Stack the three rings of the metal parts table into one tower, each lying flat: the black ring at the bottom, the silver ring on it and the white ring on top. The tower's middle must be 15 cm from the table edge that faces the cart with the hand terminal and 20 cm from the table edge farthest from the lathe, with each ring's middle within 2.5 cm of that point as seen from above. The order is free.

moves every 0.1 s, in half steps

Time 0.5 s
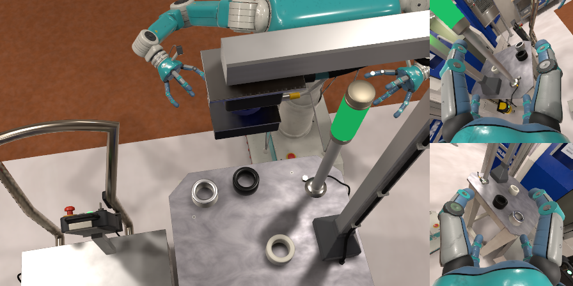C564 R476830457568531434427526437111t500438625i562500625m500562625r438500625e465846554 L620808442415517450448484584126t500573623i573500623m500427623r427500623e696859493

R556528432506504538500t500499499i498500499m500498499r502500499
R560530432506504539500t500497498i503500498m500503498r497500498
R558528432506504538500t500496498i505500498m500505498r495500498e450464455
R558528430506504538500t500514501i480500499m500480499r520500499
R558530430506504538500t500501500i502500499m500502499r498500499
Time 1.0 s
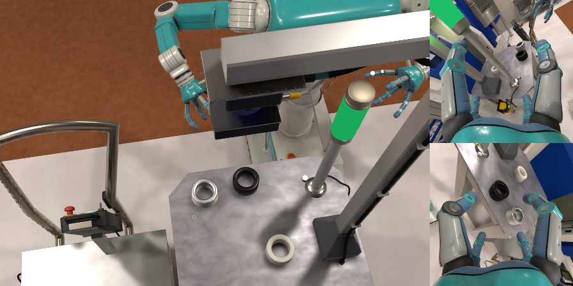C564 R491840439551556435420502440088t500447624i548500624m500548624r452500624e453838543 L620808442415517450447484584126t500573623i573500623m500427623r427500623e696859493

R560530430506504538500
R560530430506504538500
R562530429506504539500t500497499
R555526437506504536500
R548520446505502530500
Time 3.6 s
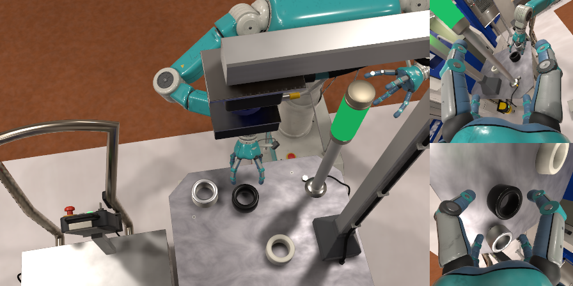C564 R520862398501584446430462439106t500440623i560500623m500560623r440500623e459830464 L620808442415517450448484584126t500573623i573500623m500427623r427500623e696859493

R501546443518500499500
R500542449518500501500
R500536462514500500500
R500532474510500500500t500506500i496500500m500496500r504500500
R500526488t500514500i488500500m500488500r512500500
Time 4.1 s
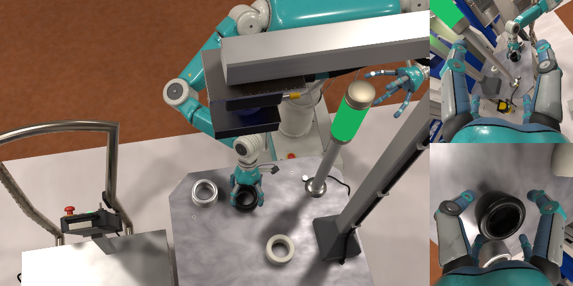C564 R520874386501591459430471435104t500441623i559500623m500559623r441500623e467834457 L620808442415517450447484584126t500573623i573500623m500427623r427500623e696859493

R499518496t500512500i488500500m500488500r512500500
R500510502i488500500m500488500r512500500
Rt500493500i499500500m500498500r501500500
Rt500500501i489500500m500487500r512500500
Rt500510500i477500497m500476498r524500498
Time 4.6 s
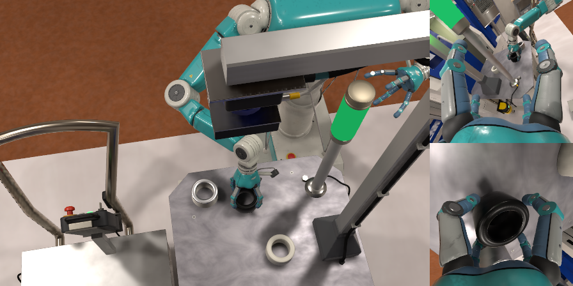C564 R520876385500591459430471435092t500447624i551500623m500553623r448500623e468835457 L620808442415517450448484584126t500573623i573500623m500427623r427500623e696859493

Rt500518499i469500495m500468496r531500496
R500498502500498498500
R500486500500496498500t500514499r531500496e498502502
R495470497500492500500
R483450484500486500500
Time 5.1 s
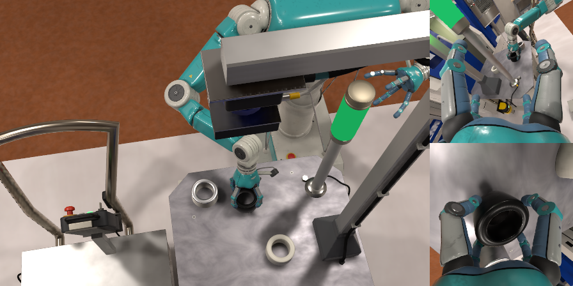C564 R519874385502592460432472432087t500451624i549500623m500551623r449500623e468834457 L620808442415517450448484584126t500573623i573500623m500427623r427500623e696859493

R469440473500482500500
R455448459500478498500
R445464448500476500500
R438486441502478500500
R440502441502478500500
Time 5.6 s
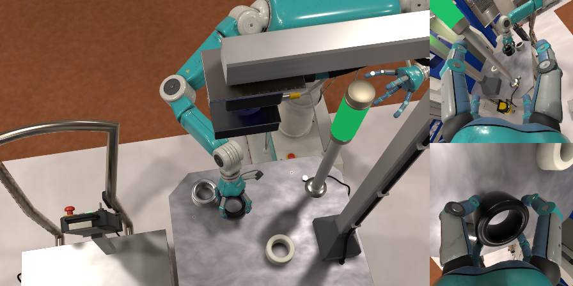C564 R507864373510592462446473420087t500451624i549500623m500551623r449500623e465825455 L620808442415517450448484584126t500573623i573500623m500427623r427500623e696859493

R450522451500478500500
R462532464500482500500
R476534479500486500500
R489526492500490500500
R496514499
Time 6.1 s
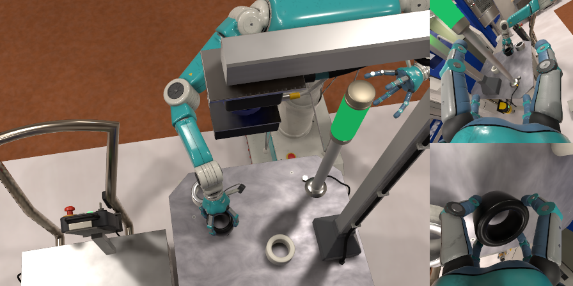C564 R498872364516592465459473413087t500451624i549500623m500551623r449500623e469827452 L620808442415517450448484584126t500573623i573500623m500427623r427500623e696859493

hold
hold
hold
R494502501
R490508500
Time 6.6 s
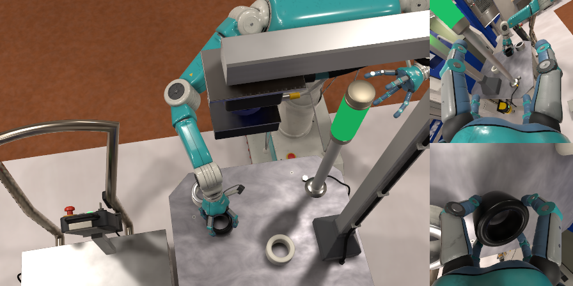C564 R498873364515592465459473413087t500451624i549500623m500551623r449500623e469827452 L620808442415517450448484584126t500573623i573500623m500427623r427500623e696859493

R492510499
R498508500t500511499i477500497m500477497r523500497
R500504502t500504500i492500500m500492500r508500500
Rt500499500i501500500m500501500r499500500
R498502502t500498500i502500500m500502500r498500500
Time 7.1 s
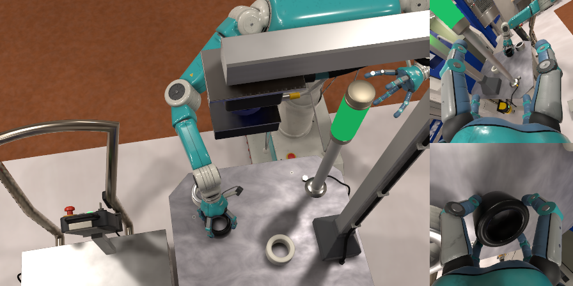C564 R497876364515592464459473413089t500450624i551500623m500552623r448500623e469828452 L620808442415517450448484584126t500573623i573500623m500427623r427500623e696859493

Rt500496500i503500500m500503500r497500500
R498500500500500500500t500496500i503500500m500503500r496500500
Rt500492500i509500500m500507500r493500500
Rt500493499i507500500m500505500
hold
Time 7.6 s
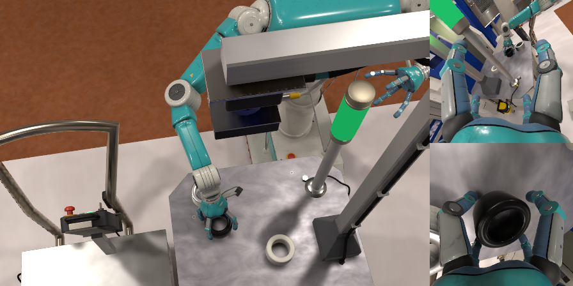C564 R496876364515592464460473413104t500442624i559500623m500559623r441500623e469828452 L620808442415517450448484584126t500573623i573500623m500427623r427500623e696859493

Ri501500500r499500500
R500492502m500501500
R501470504498502500500e495498505
R497444509494508499500
R489428532488518498500
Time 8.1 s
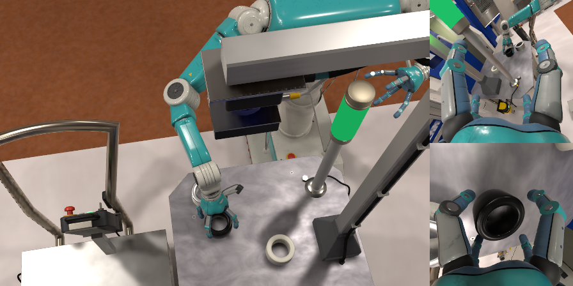C564 R496870364515591462457471414107t500440623i560500623m500560623r440500623e467827453 L620808442415517450448484584126t500573623i573500623m500427623r427500623e696859493

R479426558483524497500
R471442584481528497500
R469464594481530495500
R469482596481528495500e435470602
R472494590483524497500e450472593
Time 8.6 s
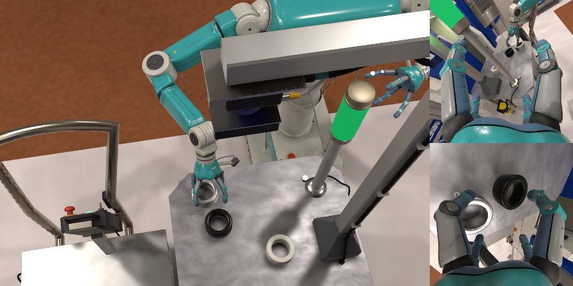C564 R489858385506583445437460433107t500440623i560500623m500560623r440500623e449819476 L620808442415517450448484584126t500573623i573500623m500427623r427500623e696859493

R479506570488520498500
R486512549489514498500
R494508523494508499500
R497502509
hold
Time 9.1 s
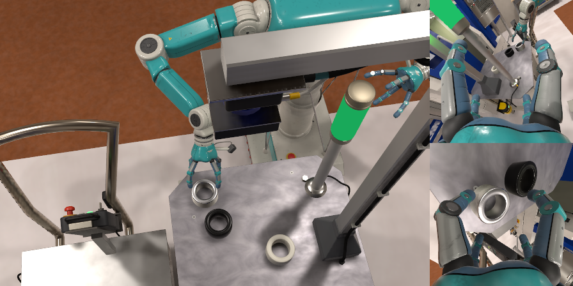C564 R486860396501579438430456444107t500440623i560500623m500560623r440500623e444816487 L620808442415517450448484584126t500573623i573500623m500427623r427500623e696859493

hold
R498504490510500500500
R500514478518500499500
R502534473524500500500
R503550479526500500500
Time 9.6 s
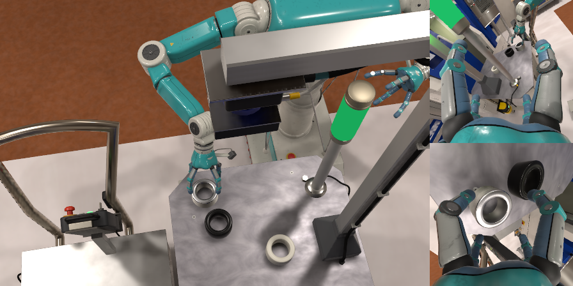C564 R486864392500585447430463439107t500440623i560500623m500560623r440500623e446819481 L620808442415517450447484584126t500573623i573500623m500427623r427500623e696859493

R502550488524498500500
R501544494520498499500t500505500i496500500m500496500r504500500
R500534498512500500500t500513500i488500500m500488500r512500500
R500524500i488500500m500488500r512500500
R500510500i488500500m500488500r512500500
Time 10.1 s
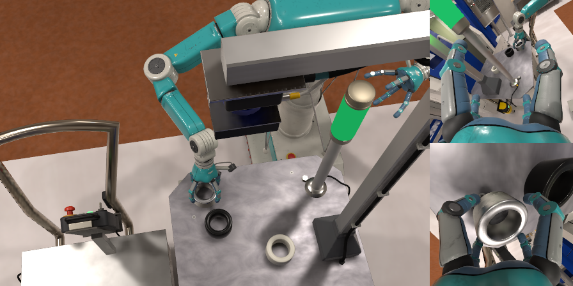C564 R486875390500592460430472434090t500450623i551500623m500554623r448500623e451824474 L620808442415517450448484584126t500573623i573500623m500427623r427500623e696859493

Rt500501500i499500500m500501500r499500500
Rt500503501i484500499m500482500r517500500
Rt500515499i467500494m500465495r534500494
R500498502t500526495i456500486m500453487r547500486
R500484502
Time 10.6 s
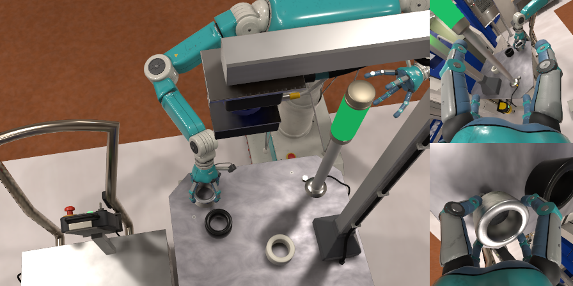C564 R486876390500592461430472434086t500452623i549500623m500551623r450500623e451825474 L620808442415517450448484584126t500573623i573500623m500427623r427500623e696859493

R500466502r545500487
R502436498498502500500
R505416493498504500500
R513418469498508500500i457500487
R524438446500510500500
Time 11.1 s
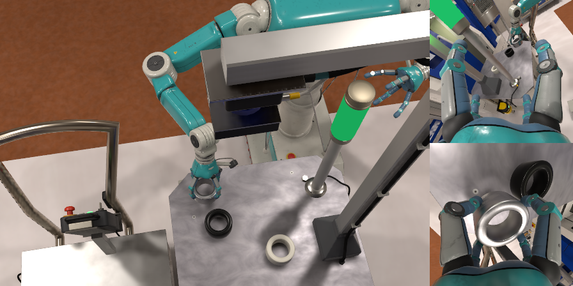C564 R487861387499592460428472437085t500452623i548500623m500551623r450500623e451819470 L620808442415517450448484584126t500573623i573500623m500427623r427500623e696859493

R531462428500510500500
R536478421500510500500
R535492426500510500500
R530502436500510500500e560516444
R521510454500508500500
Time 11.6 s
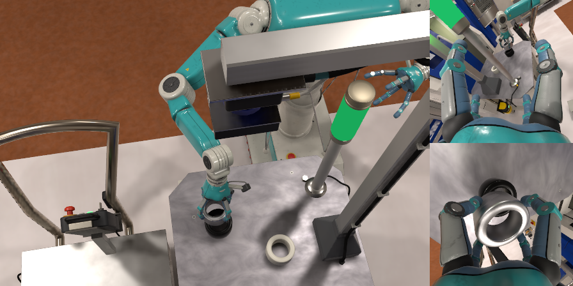C564 R495858368496592462422473444085t500452623i548500623m500551623r450500623e467822452 L620808442415517450447484584126t500573623i573500623m500427623r427500623e696859493

R512514474
R504506489498502500500
hold
hold
hold
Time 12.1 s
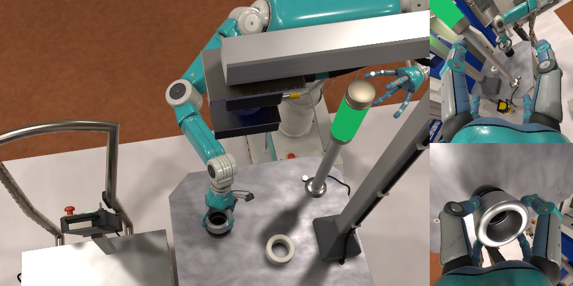C564 R497860364495592461421473445085t500452623i548500623m500551623r450500623e471823449 L620808442415517450448484584126t500573623i573500623m500427623r427500623e696859493

hold
hold
R501504504
R503512506
R503512504
R500508502t500518497i466499492m499466493r535499492
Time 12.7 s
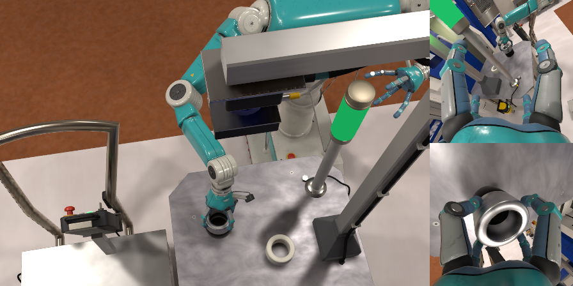C564 R497863364495592461421473445085t500452623i548500623m500551623r450500623e470824450 L620808442415517450448484584126t500573623i573500623m500427623r427500623e696859493

R498504502t500506500i488500500m500488500r512500500
R501500504t500499500i501500500m500501500r499500500
Rt500498500i502500500m500502500r498500500
Rt500497500i502500500m500502500r497500500
Rt500496500i503500500m500503500r497500500
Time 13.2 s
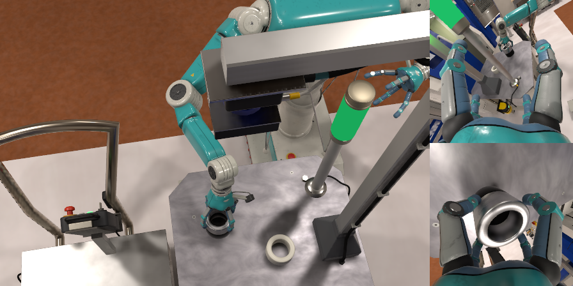C564 R497864364495592461421473445093t500449623i552500623m500555623r446500623e471825450 L620808442415517450448484584126t500573623i573500623m500427623r427500623e696859493

Rt500490500i510500500m500509500r491500500
R498498500i508500500r494500500
Rm500504500
Rm500499500
R500492502
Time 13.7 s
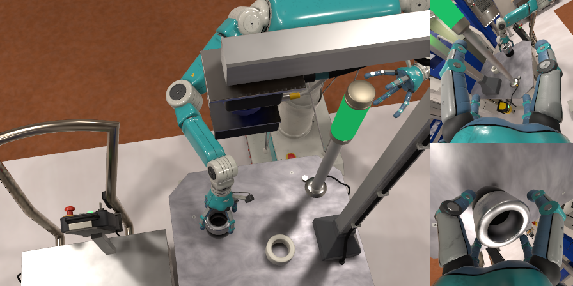C564 R497864364495592461421473445108t500440623i560500623m500561623r440500623e471825450 L620808442415517450448484584126t500573623i573500623m500427623r427500623e696859493

R500470502
R502442502
R514420498496496501500
R529414491490492500500
R560438482486486498500
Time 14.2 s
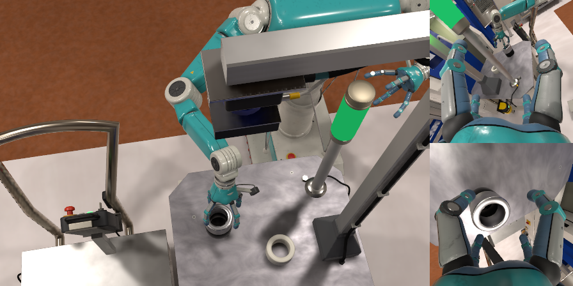C564 R502848362497590457423470444108t500440623i560500623m500561623r440500623e471819448 L620808442415517450448484584126t500573623i573500623m500427623r427500623e696859493

R585472474482484499500e536508474
R600500470482484501500e548524472
R600512470482484501500
R597522472482484499500
R595528473480484499500
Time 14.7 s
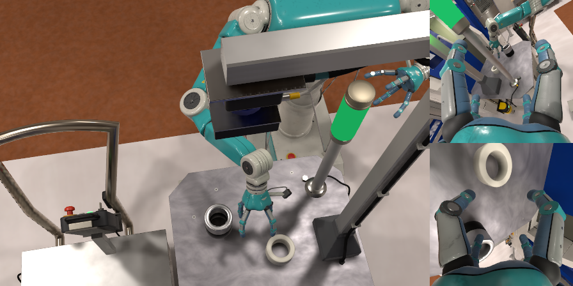C564 R528850354504582443432460438108t500440623i560500623m500561623r440500623e482823441 L620808442415517450448484584126t500573623i573500623m500427623r427500623e696859493

R589534474482484499500
R581534477484486499500
R560530482486488500500
R541524489490492500500
R520514497494496499500
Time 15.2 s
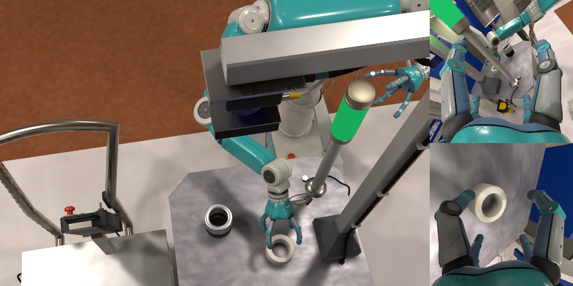C564 R545859348511574434439453437107t500440623i560500623m500561623r440500623e493829438 L620808442415517450448484584126t500573623i573500623m500427623r427500623e696859493

R506504501498498500500
hold
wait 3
R498494500
hold
hold
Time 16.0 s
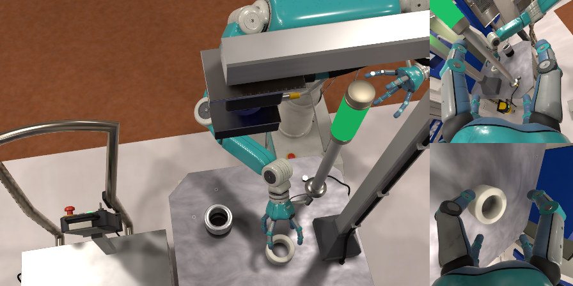C564 R545859348511574434439452437107t500440623i560500623m500561623r440500623e493829438 L620808442415517450448484584126t500573623i573500623m500427623r427500623e696859493

hold
R499508496506500501500
R500522490514500502500
R504532485523500502500
R506538485525500504500
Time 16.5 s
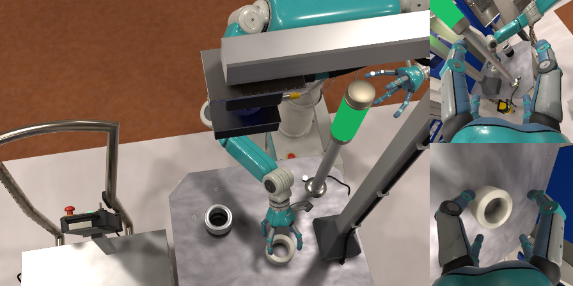C564 R545865346510582443439459431107t500440623i560500623m500561623r440500623e498828436 L620808442415517450448484584126t500573623i573500623m500427623r427500623e696859493

R506538485525498504500
R504536487523498504500
R502530489519500505500
R501524494515500504500t500505500i497500500m500496500r504500500
R500520498508500501500t500513500i489500500m500488500r512500500
